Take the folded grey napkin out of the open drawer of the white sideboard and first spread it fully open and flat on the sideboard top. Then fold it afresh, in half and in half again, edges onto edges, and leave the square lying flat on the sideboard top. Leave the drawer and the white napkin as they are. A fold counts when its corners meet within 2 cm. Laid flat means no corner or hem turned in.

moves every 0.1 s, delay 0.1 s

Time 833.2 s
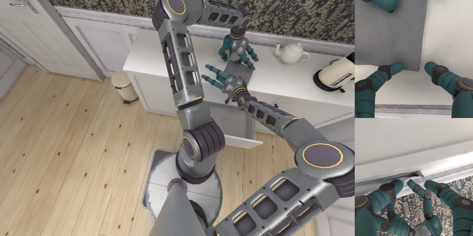C569 R586707415493546588404474506050t500459732i537664707m500538734r463664707e593593253 L598708451520597512411513544050t500541732i537336707m500462734r463336707e491585386

R495498499 L497497500501500502500
R495497499 L496498501501500502500
hold
hold
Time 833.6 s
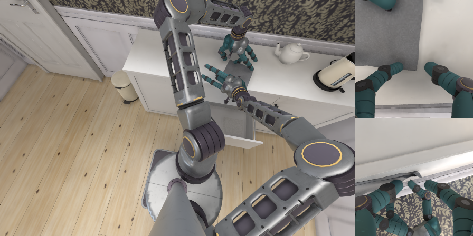C569 R585707415493547588404474507050t500459732i537664707m500538734r463664707e592592254 L597708452517598514411509544050t500541732i537336707m500462734r463336707e493583385

hold
L499496499500500504500
L498496498500500508500
L499495497500500510500
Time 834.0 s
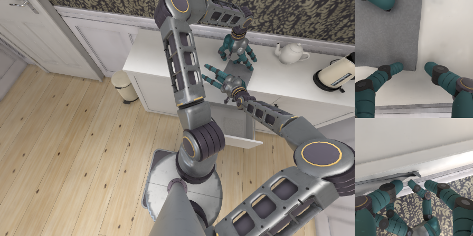C569 R585707415493547588404474506050t500459732i537664707m500538734r463664707e592592254 L597707452514598514411507544050t500541732i537336707m500462734r463336707e495582385

R499498499 L497497498500500509500
L498498498500500506500
L497500499
L499500499
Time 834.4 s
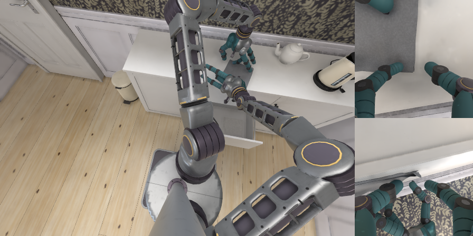C569 R584707415493547588404474506050t500459732i537664707m500538734r463664707e592592254 L596707451503599513411496545050t500541732i537336707m500462734r463336707e503580387

hold
R498498500 L499498499
hold
hold
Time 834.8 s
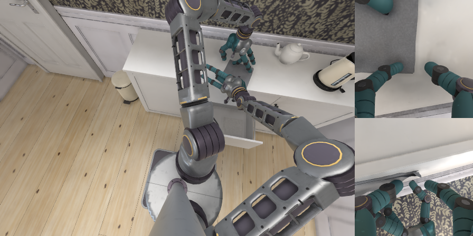C569 R584707415493547588404474506050t500459732i537664707m500538734r463664707e592592254 L596708451502599513411496545050t500541732i537336707m500462734r463336707e503581387

R499499499
L499499499
R499498499
L499500499
